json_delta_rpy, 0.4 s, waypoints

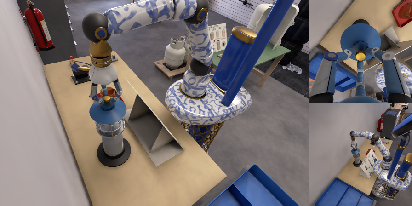R 558 99 398, 0 1 -100, -87 -49 -1, 30, tips 0 -23 147, 20 12 147, -20 11 147. Base. Camera 616 558 839, -35 -61 -71, -91 40 10

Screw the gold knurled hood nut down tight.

{"arm": {"position": {"x": 0.2, "y": 0.3, "z": 0.3}, "rotation": {"roll": 0.0, "pitch": 0.0, "yaw": 16.8}, "thumb": {"thumb_x": 0.0, "thumb_y": 0.1, "thumb_z": -0.1}, "index": {"index_x": 0.3, "index_y": 0.0, "index_z": 0.0}, "middle": {"middle_x": 0.5, "middle_y": 0.0, "middle_z": -0.1}}, "base": {"forward": 0.2, "left": 0.3, "turn_left": 0.0}}
